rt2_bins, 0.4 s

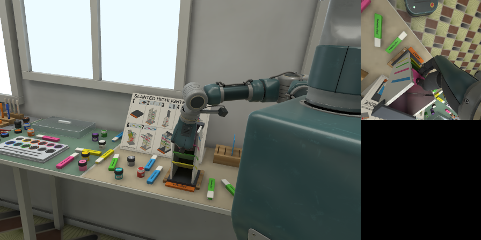R 520 -269 181, 58 -54 -61, -32 54 -78, 1, tips 15 39 124, 24 55 126, 6 55 126, -10 42 56, -22 41 51. Base. Camera 0 347 542, 63 -70 -32, -72 -69 8

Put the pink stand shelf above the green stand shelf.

0 128 128 128 128 128 128 209 128 122 128 128 137 128 128 136 128 128 128 130 128 128 130 128 128 128
